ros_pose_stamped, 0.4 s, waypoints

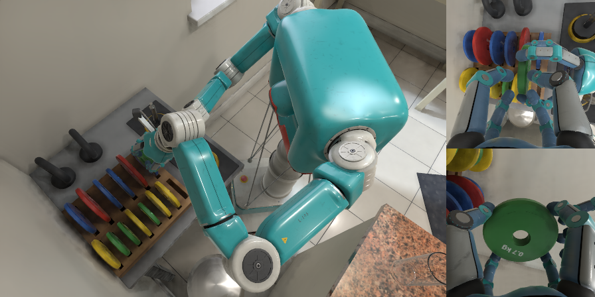R 550 140 970, 71 71 6, 19 -27 94, 86, tips 0 -51 123, 51 0 123, 0 48 123, -49 0 123. L 529 158 1027, 50 -20 -84, -4 -98 21, 30, tips 0 21 124, 22 0 123, 0 -22 123, -21 0 124. Base. Camera 382 499 1670, -7 -47 -88, -99 11 2
right_pose: {position: {x: 0.5504, y: 0.1398, z: 0.9700}, orientation: {x: 0.364, y: 0.583, z: 0.708, w: 0.164}}
right_gripper: {position: 0.0860}
right_thumb: {thumb_x: 0.0000, thumb_y: -0.0510, thumb_z: 0.1231}
right_index: {index_x: 0.0509, index_y: 0.0000, index_z: 0.1230}
right_middle: {middle_x: 0.0000, middle_y: 0.0485, middle_z: 0.1228}
right_ring: {ring_x: -0.0486, ring_y: 0.0000, ring_z: 0.1231}
left_pose: {position: {x: 0.5287, y: 0.1575, z: 1.0268}, orientation: {x: 0.959, y: 0.010, z: 0.262, w: 0.107}}
left_gripper: {position: 0.0298}
left_thumb: {thumb_x: 0.0000, thumb_y: 0.0214, thumb_z: 0.1236}
left_index: {index_x: 0.0215, index_y: 0.0000, index_z: 0.1231}
left_middle: {middle_x: 0.0000, middle_y: -0.0217, middle_z: 0.1233}
left_ring: {ring_x: -0.0211, ring_y: 0.0000, ring_z: 0.1235}
base: {forward: 0.0000, left: 0.0000, turn_left: 0.000}

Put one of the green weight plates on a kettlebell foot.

right_pose: {position: {x: 0.5500, y: 0.1397, z: 0.9715}, orientation: {x: 0.364, y: 0.582, z: 0.708, w: 0.164}}
right_gripper: {position: 0.0711}
right_thumb: {thumb_x: 0.0000, thumb_y: -0.0225, thumb_z: 0.1182}
right_index: {index_x: 0.0095, index_y: 0.0000, index_z: 0.1121}
right_middle: {middle_x: 0.0000, middle_y: 0.0081, middle_z: 0.1109}
right_ring: {ring_x: -0.0078, ring_y: 0.0000, ring_z: 0.1111}
left_pose: {position: {x: 0.5045, y: 0.1635, z: 1.0623}, orientation: {x: 0.959, y: 0.009, z: 0.262, w: 0.107}}
left_gripper: {position: 0.0347}
left_thumb: {thumb_x: 0.0000, thumb_y: 0.0244, thumb_z: 0.1236}
left_index: {index_x: 0.0245, index_y: 0.0000, index_z: 0.1231}
left_middle: {middle_x: 0.0000, middle_y: -0.0237, middle_z: 0.1233}
left_ring: {ring_x: -0.0241, ring_y: 0.0000, ring_z: 0.1235}
